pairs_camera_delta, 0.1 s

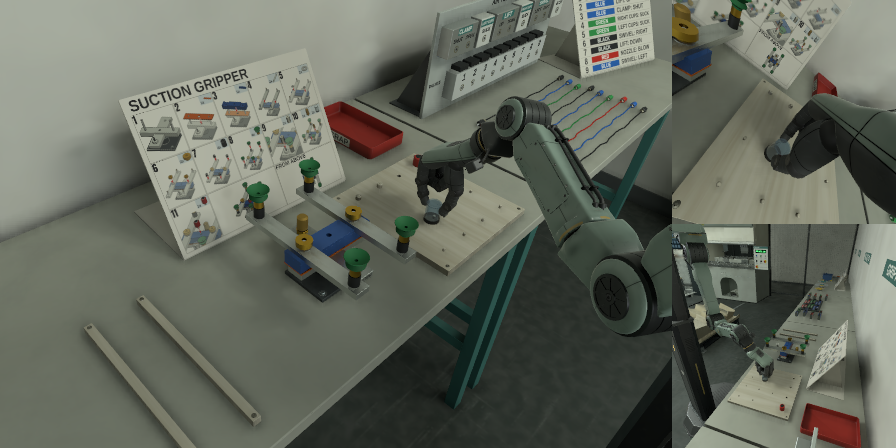R 202 -42 1075, -4 79 61, -66 -49 58, 13, tips 20 35 149, 20 82 151, 8 53 89, -13 49 80. Base. Camera 669, 6 -78 -62

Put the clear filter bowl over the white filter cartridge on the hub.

position x=+0 y=+0 z=+0 grip=-1 thumb thumb_x=+0 thumb_y=+1 thumb_z=-1 index index_x=+1 index_y=-7 index_z=-1 middle middle_x=+0 middle_y=+0 middle_z=+0 ring ring_x=+0 ring_y=+0 ring_z=-1 | base forward=+0 left=+0 turn_left=+0.0
